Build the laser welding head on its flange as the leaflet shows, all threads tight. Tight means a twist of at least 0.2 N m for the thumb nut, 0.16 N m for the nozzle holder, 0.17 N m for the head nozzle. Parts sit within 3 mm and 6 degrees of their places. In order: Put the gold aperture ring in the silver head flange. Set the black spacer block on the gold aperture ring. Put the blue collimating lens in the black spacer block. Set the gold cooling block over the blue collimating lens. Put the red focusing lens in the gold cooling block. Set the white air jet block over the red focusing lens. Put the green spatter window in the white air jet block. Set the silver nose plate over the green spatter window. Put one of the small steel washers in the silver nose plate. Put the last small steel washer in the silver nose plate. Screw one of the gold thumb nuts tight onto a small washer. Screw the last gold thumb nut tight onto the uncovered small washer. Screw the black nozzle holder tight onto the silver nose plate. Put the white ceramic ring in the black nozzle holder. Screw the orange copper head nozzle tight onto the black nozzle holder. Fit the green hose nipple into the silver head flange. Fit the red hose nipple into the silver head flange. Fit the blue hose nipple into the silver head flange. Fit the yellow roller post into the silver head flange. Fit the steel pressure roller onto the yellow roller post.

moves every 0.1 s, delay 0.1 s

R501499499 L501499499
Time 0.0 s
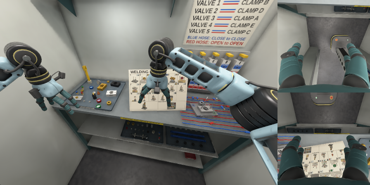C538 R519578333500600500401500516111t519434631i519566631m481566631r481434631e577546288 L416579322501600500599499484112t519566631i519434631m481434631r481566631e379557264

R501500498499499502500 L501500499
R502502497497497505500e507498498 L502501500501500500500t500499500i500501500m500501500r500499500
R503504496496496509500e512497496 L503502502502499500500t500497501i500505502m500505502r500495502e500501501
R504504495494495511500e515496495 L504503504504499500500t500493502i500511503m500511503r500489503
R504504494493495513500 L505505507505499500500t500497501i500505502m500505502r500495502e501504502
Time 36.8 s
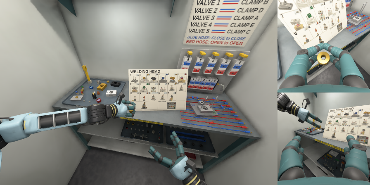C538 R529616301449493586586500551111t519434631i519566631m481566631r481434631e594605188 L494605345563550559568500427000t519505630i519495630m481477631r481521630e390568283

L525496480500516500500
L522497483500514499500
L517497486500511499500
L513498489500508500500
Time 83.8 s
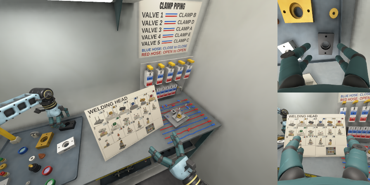C538 R529616301449493586586500551111t519434631i519566631m481566631r481434631e595605188 L377636344499600500478500598066t519541631i519459631m481459631r481541631e382562271

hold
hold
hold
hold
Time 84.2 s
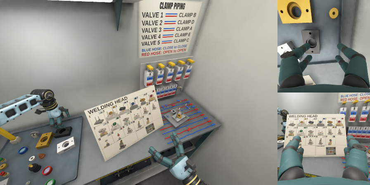C538 R529616301449493586586500551111t519434631i519566631m481566631r481434631e595605188 L377637345499600500478500598066t519541631i519459631m481459631r481541631e382562271

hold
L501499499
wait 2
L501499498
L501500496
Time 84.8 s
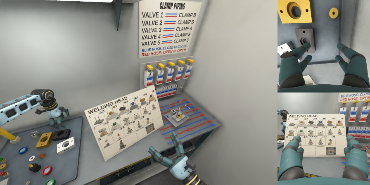C538 R529616301449493586586500551111t519434631i519566631m481566631r481434631e595605188 L377637345499600500478500598066t519541631i519459631m481459631r481541631e382562271

L500500493
L500501489
L500501486
L500502483
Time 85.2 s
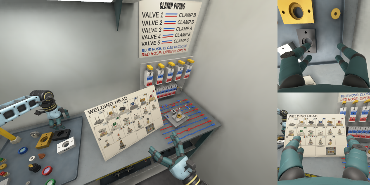C538 R529616301449493586586500551111t519434631i519566631m481566631r481434631e595605188 L377637342499600500478500598066t519541631i519459631m481459631r481541631e381562268

L500502481
L500503480
L501502479
L500502479
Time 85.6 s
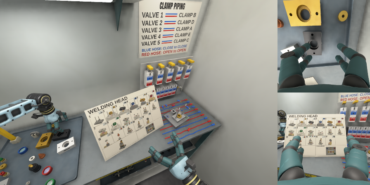C538 R529616301449493586586500551111t519434631i519566631m481566631r481434631e595605188 L377639336499600500478499598066t519541631i519459631m481459631r481541631e379560263

L500502480
L500504482
L501507485
L501510488
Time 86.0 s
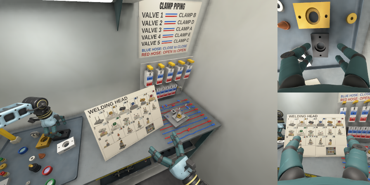C538 R529616301449493586586500551111t519434631i519566631m481566631r481434631e595605188 L377640331499600500478499598066t519541631i519459631m481459631r481541631e377559259

L501513492
L500515495
L500515498
L501514499
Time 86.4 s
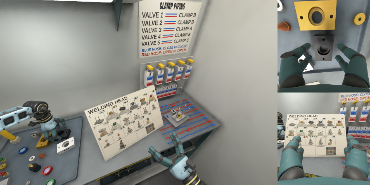C538 R529616301449493586586500551111t519434631i519566631m481566631r481434631e595605188 L377645329499600500478500598066t519541631i519459631m481459631r481541631e377560259

L502511499
L502508499
L501505498
hold
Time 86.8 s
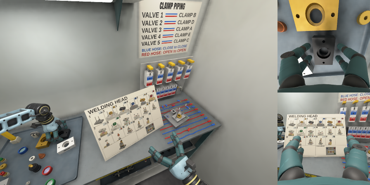C538 R529616301449493586586500551111t519434631i519566631m481566631r481434631e595605188 L377648329499600500478500598066t519541631i519459631m481459631r481541631e378560260

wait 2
Lt500499500i500502500m500502500r500498500
L502498500t500496500i500506500m500506500r500494500
L503498500500499500500t500489499i500517498m500517498r500483498
Lt500495500i500505500m500505500r500495500
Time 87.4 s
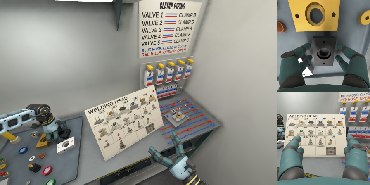C538 R529616301449493586586500551111t519434631i519566631m481566631r481434631e595605188 L377648329499600500478500598056t519537631i519465631m481465631r481536631e378560260

L502498500t500495500i500505500m500505500r500495500
Lt500494499i500509499m500509499r500490499
Lt500482496i500527493m500527493r500472493
Lt500473492i500541484m500541484r500458484
Lt500471491i500544481m500544481r500456481
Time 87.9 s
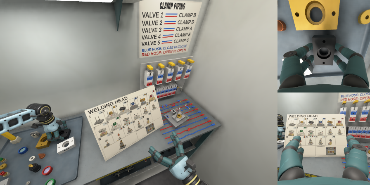C538 R529616301449493586586500551111t519434631i519566631m481566631r481434631e595605188 L378648329499600500477500597047t519532630i519468631m481468631r481532631e378560260

Lt500472491
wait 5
L501498499
hold
hold
L501493499
L501486499
L501477498
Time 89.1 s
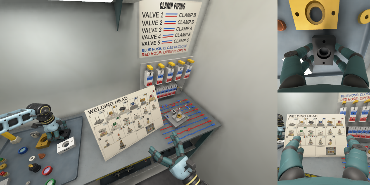C538 R529616301449493586586500551111t519434631i519566631m481566631r481434631e595605188 L378646329499600500477500597047t519532630i519469631m481469631r481532631e378560260

L501468498
L504458496
L507452494500499500500
L515450488e496493478
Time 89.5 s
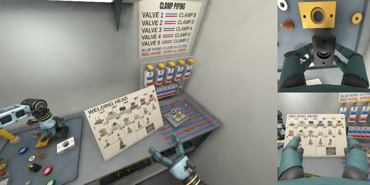C538 R529616301449493586586500551111t519434631i519566631m481566631r481434631e595605188 L379634328499600500477499597047t519532630i519469631m481469631r481532631e377557256

L522451482500498500500
L528452478500497500500
L530453475500496499500
L531454474499496499500e498496477
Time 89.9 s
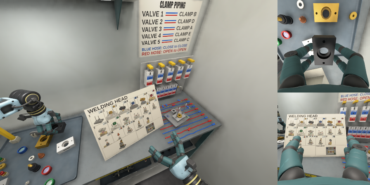C538 R529615301449493586586500551111t519434631i519566631m481566631r481434631e595605188 L386620323499600501474498597047t519532630i519469631m481469631r481532631e376554248

L531455474499496499500
L531454474499497500500
L531454474499497500500
L531454473499497500500
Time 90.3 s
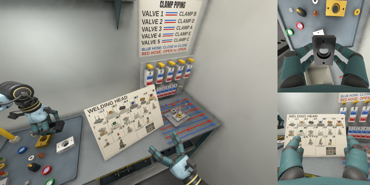C538 R529614301449493586586500551111t519434631i519566631m481566631r481434631e595605188 L395605316499600501471499596047t519532630i519469631m481469631r481532631e375552241

L532454473499496499500
L532454473499496499500
L534455473
L539461478499497500500
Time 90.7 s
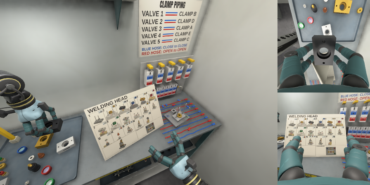C538 R529614301449493586586500551111t519434631i519566631m481566631r481434631e595605188 L404591308499600501467499594047t519532630i519469631m481469631r481532631e375552238

L546469484499497500500
L552478491499496500500
L555484496499496499500
L558488498499496499500
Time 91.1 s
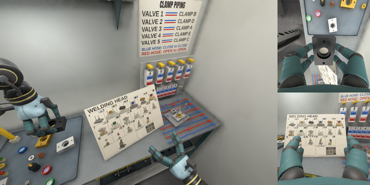C538 R529614301449493586586500551111t519434631i519566631m481566631r481434631e595605188 L421583304498600501462499593047t519532630i519469631m481469631r481532631e375552246

L559489498500496499500e508501551
L560490497500496499500
L560491497500496499500e517497556
Re500499500 L559494500500496499500
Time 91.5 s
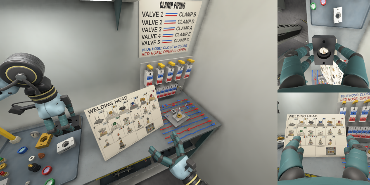C538 R529616301449493586586500551111t519434631i519566631m481566631r481434631e594605188 L437582304498600501459499591047t519532630i519469631m481469631r481532631e378554263

L558497505e528497558
L557503512499497499500
L556507517
L556512520500497499500
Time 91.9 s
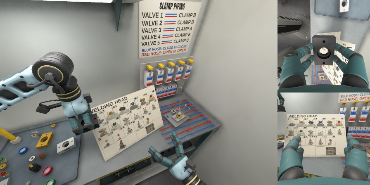C538 R529616301449493586586500551111t519434631i519566631m481566631r481434631e594605188 L454582307499600500456499590047t519532630i519469631m481469631r481532631e388554281

L556515521e540498545
Re501503500 L556516522501497499500e541494540
L555517522
L553517523501498500500
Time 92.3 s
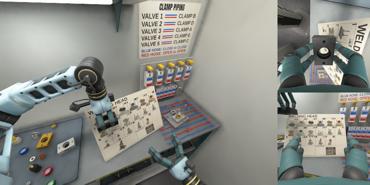C538 R529617301449493586586500551111t519434631i519566631m481566631r481434631e594605188 L471588314499600500453500588047t519532630i519469631m481469631r481532631e400554295

L552517523501498500500
L552517523501497499500
L552517522
L551516521501498499500
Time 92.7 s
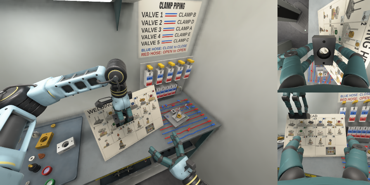C538 R529616301449493586586500551111t519434631i519566631m481566631r481434631e594605187 L489593323499600500451500587047t519532630i519469631m481469631r481532631e414554304

L548515520501498499500
L544514518501498499500
L538511515501498499500
L530509512t500473492i500543480m500543480
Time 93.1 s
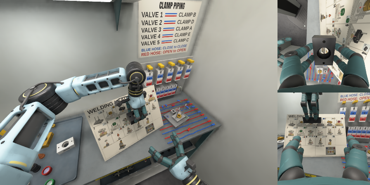C538 R529616301449493586586500551111t519434631i519566631m481566631r481434631e594605187 L501597328499600500449500586047t519532630i519469631m481469631r481532631e428555308

L522506509
L514503505
hold
hold
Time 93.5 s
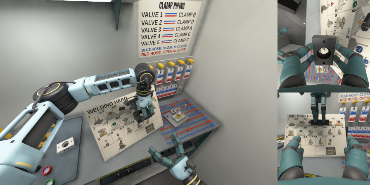C538 R529616301449493586586500551111t519434631i519566631m481566631r481434631e594605187 L506599330499600500449499586047t519532630i519469631m481469631r481532631e434556309

hold
L499499499
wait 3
L498500499
hold
hold
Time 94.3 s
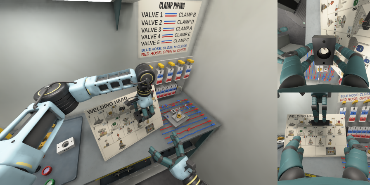C538 R529616301449493586586500551111t519434631i519566631m481566631r481434631e594605187 L506599331499600500449499586047t519532630i519469631m481469631r481532631e433556309

hold
hold
B501498500
B506490500
B512480500
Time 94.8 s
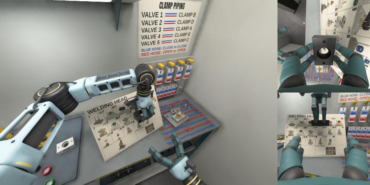C538 R530616301449493586586500551111t519434631i519566631m481566631r481434631e595605188 L507599331500600501449499586047t519532630i519469631m481469631r481532631e435556310

B518470500
B523461499
B528452499
B531447500
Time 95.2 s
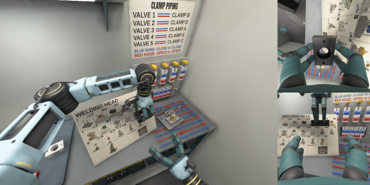C538 R530616301449493586586500551111t519434631i519566631m481566631r481434631e595605188 L507599331499600500449499586047t519532630i519469631m481469631r481532631e434556309

B533444500
B533443499
B533443499
B531446500
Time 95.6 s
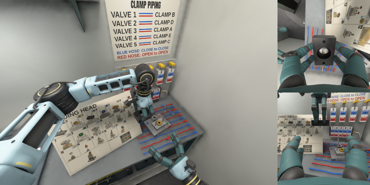C538 R529616301449493586586500551111t519434631i519566631m481566631r481434631e594605187 L506599331499600500449499586047t519532630i519469631m481469631r481532631e433556309

L499498498500499500500 B529452500
B524459500
B519467499
B514476500
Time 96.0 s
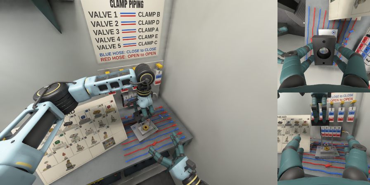C538 R528616300449493586586500551111t519434631i519566631m481566631r481434631e592605186 L505599330499600500448499585047t519532630i519469631m481469631r481532631e432556308

B508487500
hold
hold
hold
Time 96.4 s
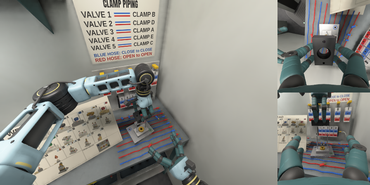C538 R529616300449493586586500551111t519434631i519566631m481566631r481434631e594605187 L506599330499600500448499585047t519532630i519469631m481469631r481532631e433556309

hold
hold
hold
L499499499
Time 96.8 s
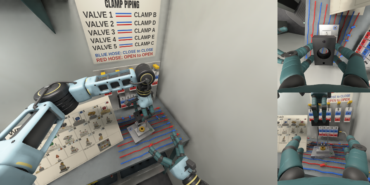C538 R529616301449493586586500551111t519434631i519566631m481566631r481434631e594605187 L506599331499600500448499585047t519532630i519469631m481469631r481532631e433556309

hold
hold
hold
hold
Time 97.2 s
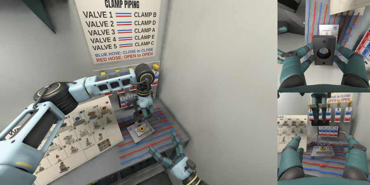C538 R529616301449493586586500551111t519434631i519566631m481566631r481434631e594605187 L506599331499600500448499585047t519532630i519469631m481469631r481532631e433556309

L500500500
L499501500
L499503501
L498505502
